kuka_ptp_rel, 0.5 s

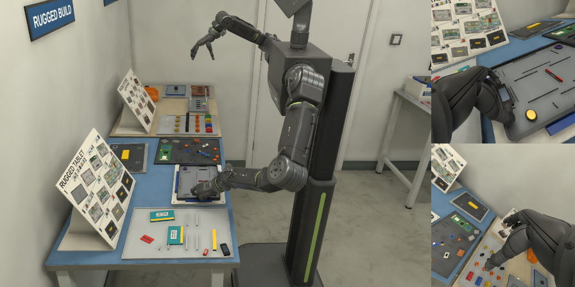R joints -60 80 87 125 85 -81 25, 394 -410 464, 0 0 -100, 100 0 0, 81, tips 13 -10 103, 18 89 104, 3 89 105, -11 90 102, -24 88 86. L joints 19 47 -73 101 -11 -31 101, 395 114 21, 3 -44 -90, -100 1 -4, 29, tips 13 -11 91, 13 -69 92, 5 -37 53, -9 -35 47, -18 -35 42. Torso joints 871. Base. Camera 434 1302 875, -6 -89 -46, -100 5 3

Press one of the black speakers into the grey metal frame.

R: PTP_REL {A1 0.05, A2 -0.17, A3 0.05, A4 0.09, A5 0.05, A6 -0.05, A7 -0.08}
L: PTP_REL {A1 -1.00, A2 -0.55, A3 0.28, A4 0.76, A5 -1.04, A6 -1.13, A7 0.13}
L: GRIP(14.1)
